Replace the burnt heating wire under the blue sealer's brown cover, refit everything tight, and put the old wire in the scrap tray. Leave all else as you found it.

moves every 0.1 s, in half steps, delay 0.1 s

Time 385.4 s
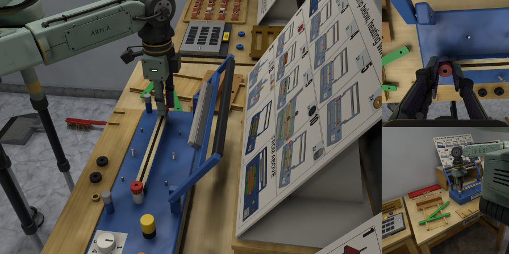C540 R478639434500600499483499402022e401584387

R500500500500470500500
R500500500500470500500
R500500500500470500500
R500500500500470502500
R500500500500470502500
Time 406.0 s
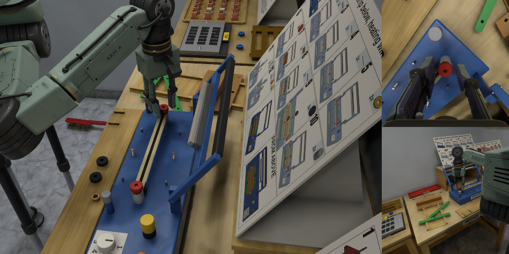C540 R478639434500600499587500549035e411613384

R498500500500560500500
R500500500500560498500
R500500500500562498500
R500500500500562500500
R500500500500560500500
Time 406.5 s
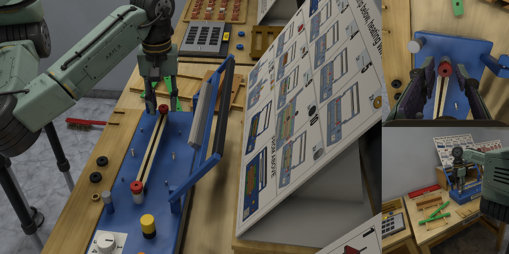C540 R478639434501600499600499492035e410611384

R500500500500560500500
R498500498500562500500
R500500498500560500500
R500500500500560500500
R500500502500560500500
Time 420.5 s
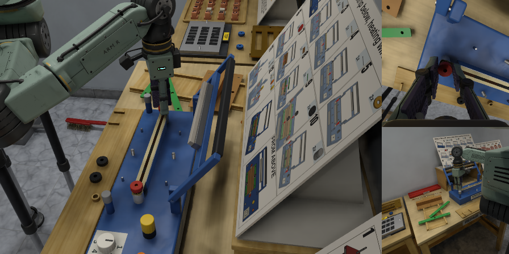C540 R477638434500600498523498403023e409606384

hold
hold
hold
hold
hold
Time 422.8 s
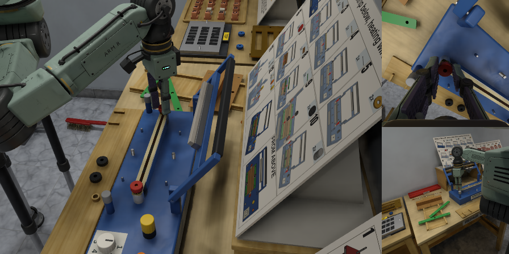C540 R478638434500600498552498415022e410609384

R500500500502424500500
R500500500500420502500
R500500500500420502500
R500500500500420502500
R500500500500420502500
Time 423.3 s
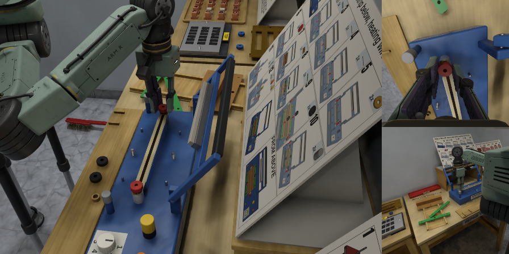C540 R478638434501600498596499472022e412615385

R500500500502422502500
R500500500502422502500
R500500500500424502500
R500500502500422502500
R500500500500422502500
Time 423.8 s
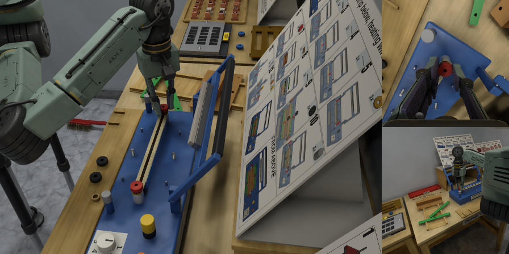C540 R478638434501600499589499545022e413618385

R500500500500422502500
R500500500500420502500
R500500500500422502500
R500500500500422502500
R500500500500422500500
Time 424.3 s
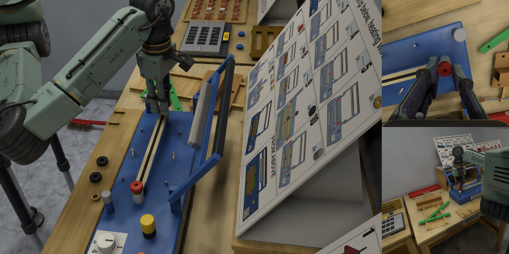C540 R478638434501600500535500594022e413618385

R500500500500420500500
R500500500500436500500
R500500500500468500500
hold
hold
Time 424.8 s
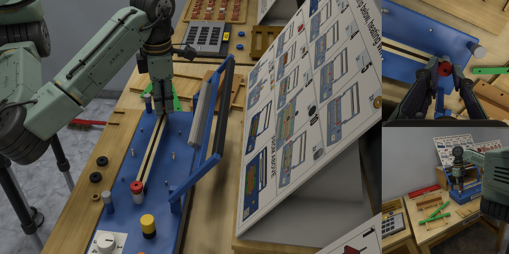C540 R478638434500600501477499597022e413618385

R500500500500500500500
hold
Re498492500
R500500498
R500498498e493488496
Re491482496
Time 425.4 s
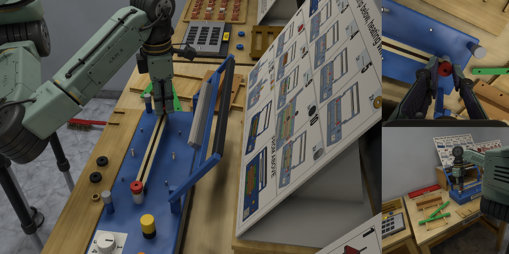C540 R478638434500600501477499597022e413617385

R500500500e500504500
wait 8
R500500498
hold
hold
hold
hold
R500500500
hold
hold
R500500500500500500515
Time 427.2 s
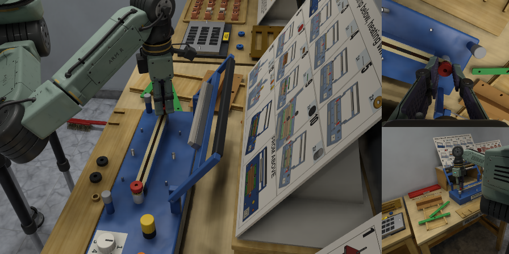C540 R478638434500600501477499597022e413617385

R500500500500500500513
hold
hold
hold
hold
hold
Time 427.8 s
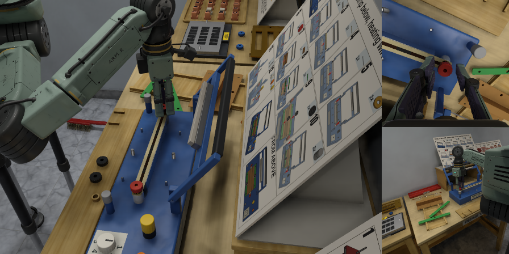C540 R478638434500600501477499597035e413617385

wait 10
R500500500500514500500
R500500500500538500500
R500500500500556500500
R500500500500560500500
R500500500500562500500
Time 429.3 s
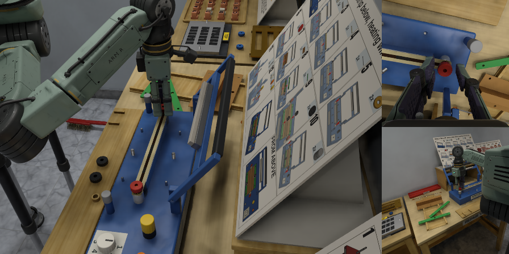C540 R478638434500600501502499600035e412616385

R500500498500562500500
R500500500500562498500
R500500500498560498500
R500500500498560500500
R500500500500560500500
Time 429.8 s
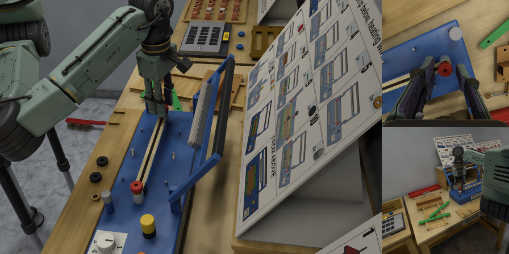C540 R478638434501600500557499582035e411615384

R500500500500560500500
R500500500500560500500
R500500500500560500500
R498500500500560500500
R498500500500560498500
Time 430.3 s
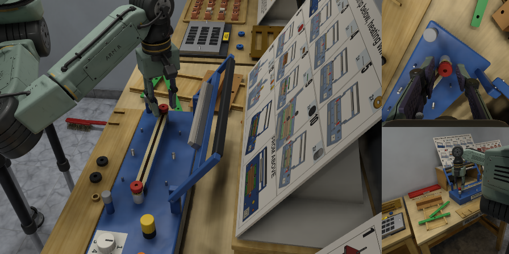C540 R478638434501600499593500537035e411613384

R500500500500562498500
R502500500500560500500
R502500500500560500500
R500500500500560500500
R498500500500560500500
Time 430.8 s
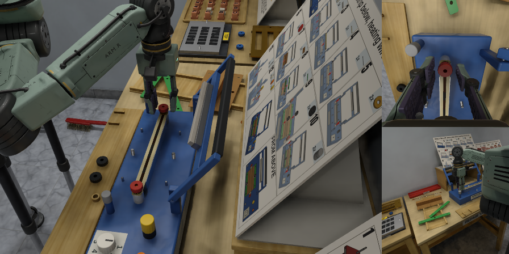C540 R478638434501600498598499481035e410611384

R500500500500562500500
R500500500500560500500
R500500500500560500500
R500500500500560500500
R500500498500562498500
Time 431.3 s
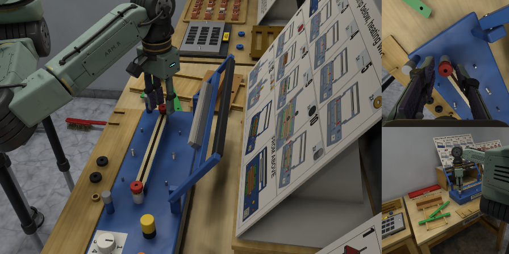C540 R477638434500600498572499430035e410608384

R500500498500562498500
R500498500500560500500
R500498500500546500500
R500500500500522500500
R500502500500506500500
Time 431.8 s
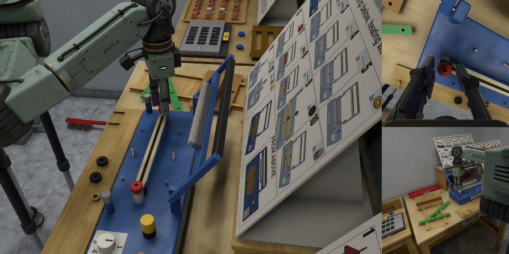C540 R478638434500600498525498403035e409605384

hold
R500500502
hold
hold
hold
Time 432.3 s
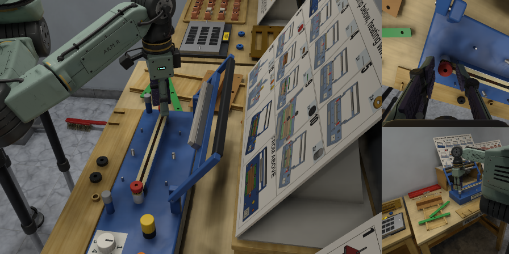C540 R477638434500600498523498403036e409605384

R500500500500500500464
hold
hold
hold
hold
hold
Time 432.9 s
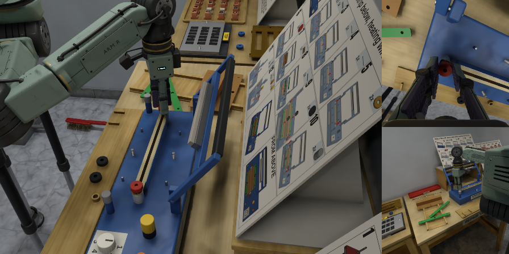C540 R477638434500600498523498403023e409605384

hold
hold
hold
hold
hold
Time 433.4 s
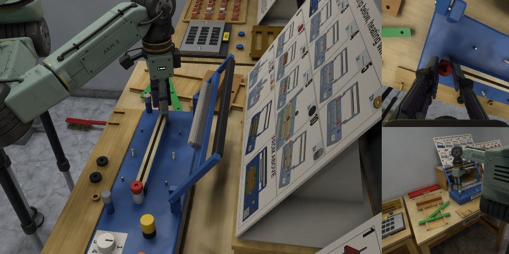C540 R477638434500600498523498403022e409605384

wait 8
R500500500
hold
hold
hold
R500500500500482500500
R500500500500450500500
R500500500500430502500
R500500500500422502500
R500500500500420500500
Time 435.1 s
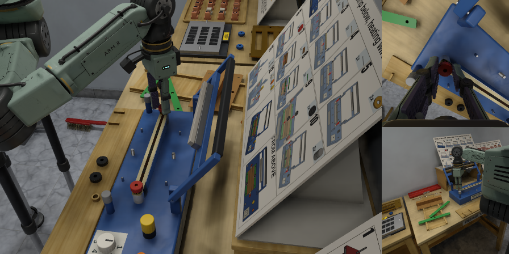C540 R477638434500600498552498415022e410608384

R500500500500424500500
R500500500500424502500
R500500500500420502500
R500500500500422502500
R500500500502422502500
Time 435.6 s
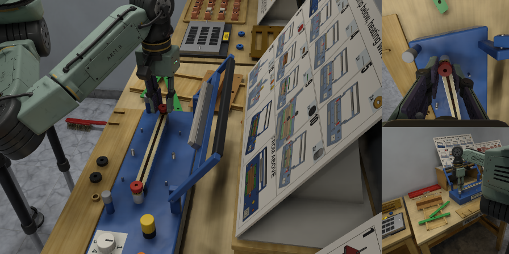C540 R478638434501600498596498473022e412615385

R500500500502422502500
R500500500500422502500
R500500500500420502500
R500500500500420502500
R500500500500422502500
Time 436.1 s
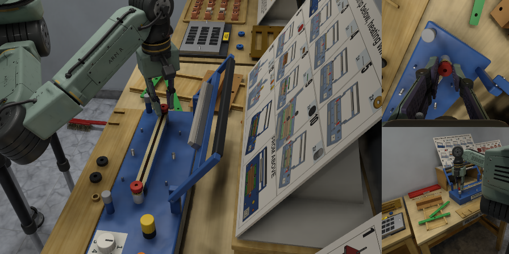C540 R478638434502600499589499546022e413618385

R500500500500422502500
R500500500500422502500
R500500500500422502500
R500500500500422502500
R500500500500422500500
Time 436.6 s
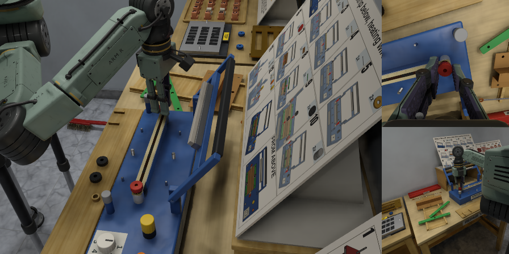C540 R478638434501600500534499594022e413618385

R500500500500422500500
R500500500500440502500
R500500500500470500500
hold
hold
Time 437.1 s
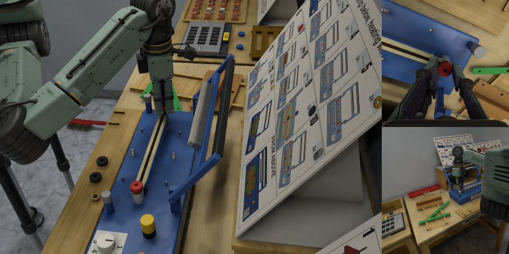C540 R478638434500600501477499597022e413618385

hold
hold
R500498500e498490500
hold
R500500500
hold
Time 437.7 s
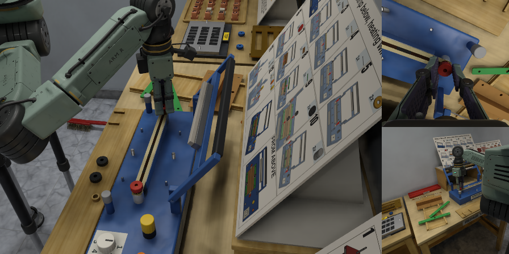C540 R478638434500600501477499597022e413617385

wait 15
R500500500500500500514
R500500500500500500513
hold
hold
hold
hold
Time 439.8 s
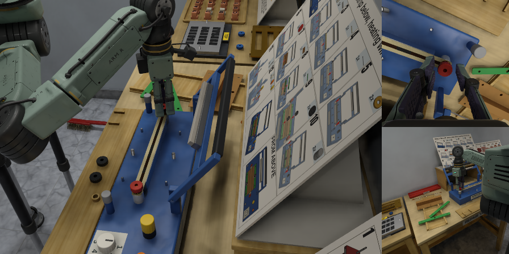C540 R478638434500600501477499597036e413617385

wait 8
R500500500500514500500
R500500500500538500500
R500500500500556500500
R500500500500560500500
R500500500500562500500
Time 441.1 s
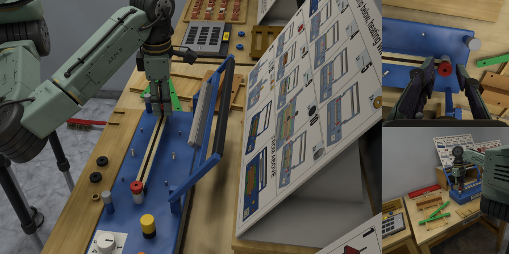C540 R478638434501600501508499600035e412617385

R498500500500560500500
R498500500498560500500
R500500500498562498500
R502500500500560498500
R500500500500562500500
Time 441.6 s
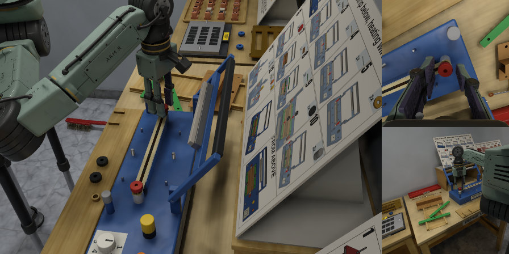C540 R477638434502600499561499579035e411615384

R500500500500562500500
R500500500500560500500
R500500500500558500500
R500500500500560500500
R500500500500560500500
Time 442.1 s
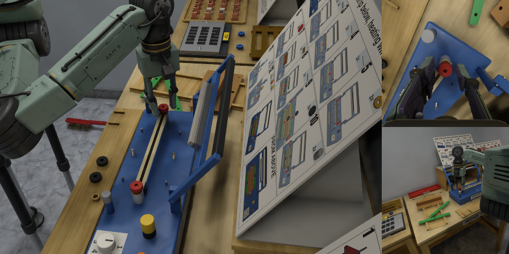C540 R478638434501600499595499532035e411613384

R500500498500560498500
R500500498500560498500
R500500500500560500500
R500500500500560500500
R500500500500562500500
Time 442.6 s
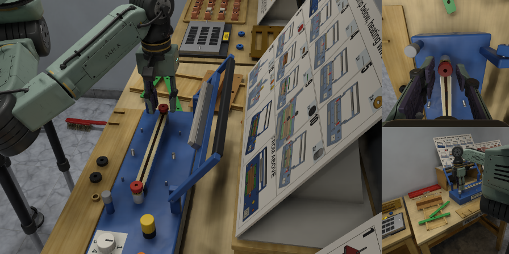C540 R478638434501600498597499476035e410611384

R500500500500562500500
R500500500500562500500
R500500500500560500500
R498500500500562500500
R500498500500562500500
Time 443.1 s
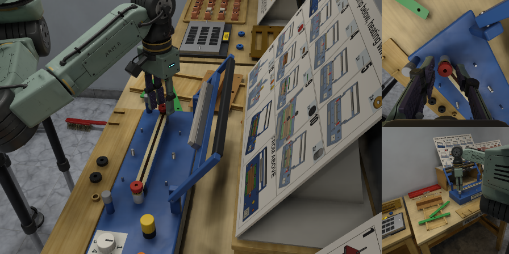C540 R478638434500600498568499426035e410609384

R500498500500562500500
R500500500498562500500
R500500500498546500500
R500500500500520498500
hold
